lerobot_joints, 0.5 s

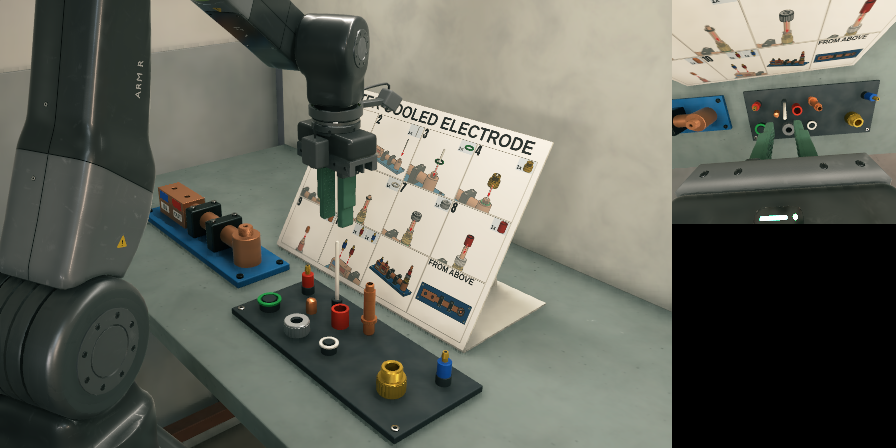R joints -17 28 94 0 58 27, 496 67 166, 0 -1 -100, -16 -99 1, 28. Torso joints 489. Base. Camera -155 -508 555, 68 60 -42, 66 -75 0
{"j1.pos": -17.3, "j2.pos": 27.7, "j3.pos": 94.2, "j4.pos": -0.5, "j5.pos": 58.0, "j6.pos": 27.0, "grip.pos": 25, "t1.pos": 488.6, "forward.pos": 0.0, "left.pos": 0.0, "turn_left.pos": 0.0}

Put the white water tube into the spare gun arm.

{"j1.pos": -18.1, "j2.pos": 29.8, "j3.pos": 94.4, "j4.pos": 0.0, "j5.pos": 56.0, "j6.pos": 28.1, "grip.pos": 25, "t1.pos": 488.6, "forward.pos": 0.0, "left.pos": 0.1, "turn_left.pos": 0.0}
